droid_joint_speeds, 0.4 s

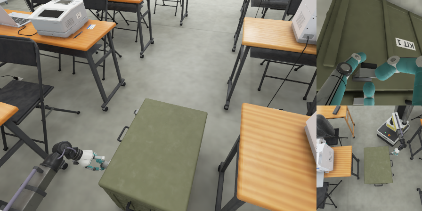R joints -50 66 71 -37 -81 17, 554 381 385, 55 -26 -79, 72 63 29, 20, tips 0 -15 153, 17 9 109, -17 9 108. Torso joints 101. Camera 691 -158 1352, 26 62 -74, 90 -43 -4

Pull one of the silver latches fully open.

[0.00, -0.001, -0.001, 0.02, 0.01, 0.02, 0.91, 0.000, 0.037, -0.014, 0.000, 0.000, 0.000, 0.000, 0.000, 0.000, 0.000]
